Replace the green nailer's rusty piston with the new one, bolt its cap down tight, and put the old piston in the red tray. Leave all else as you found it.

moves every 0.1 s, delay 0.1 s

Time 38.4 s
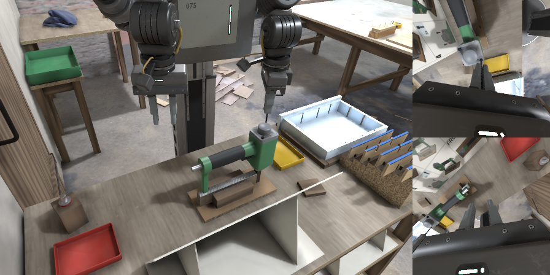C537 R475590385500600500400500495028e425507421 L542603419500600500526500597004e582510462

L500500501500563500500
L501500500500563500500
L501500500500563500500e490487506
L501500500500564500500
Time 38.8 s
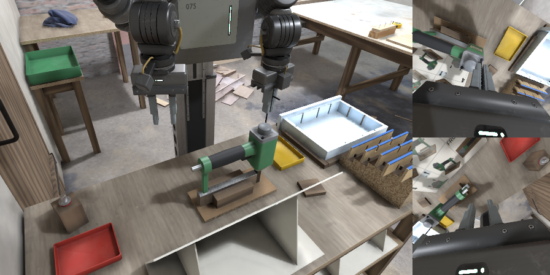C537 R475590385500600500400500495028e425507422 L542603419500600501591500541004e578505464

L501499500500563501500e496494503
L500500501500563501500e503501500
L501500500500563500500
L501500500500564500500e500501499
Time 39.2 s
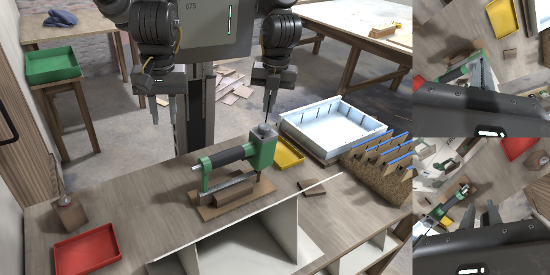C537 R475590385500600500400500495028e425507421 L543603419500600500590500455004e577503465

L500500500500564500500e501501499
L500500500500563500500e502502499
L500501500500563500500e500501500
L500500500500563500500e499500500
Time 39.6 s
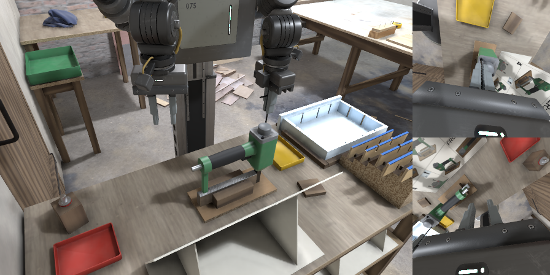C537 R475590385500600500400500495028e425507421 L543604419500600500521500402004e577504465

L500500499500563500500e501500500
L500499499500563500500
L500500500500559500500
L500501500500539500500
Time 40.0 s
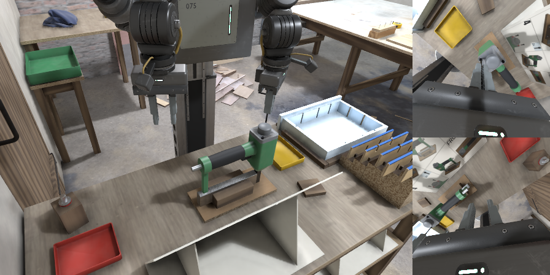C537 R475590385500600500400500495028e425507421 L543604418500600500439500420004e576502465

L500502500500516500500
L501503500
L501504500
L500503500500500500500
